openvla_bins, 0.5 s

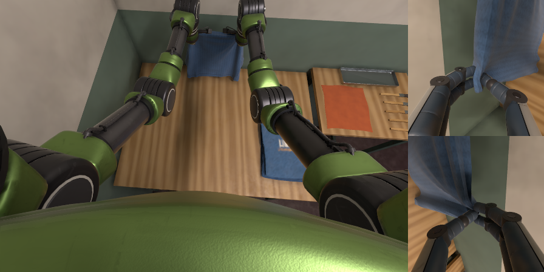R 168 -470 850, 7 -49 87, 5 -87 -50, 0, tips 0 -6 144, 12 5 147, -12 3 146. L -45 -485 863, 7 -49 87, -6 87 50, 2, tips 0 12 147, 12 -7 148, -12 -7 147. Base. Camera 980, 0 -34 -94

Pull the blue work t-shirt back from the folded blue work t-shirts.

126 161 150 126 127 130 1 128 128 128 128 128 128 128 128 128 126 161 149 125 128 128 0 128 128 128 128 128 128 128 128 128 128 128 128
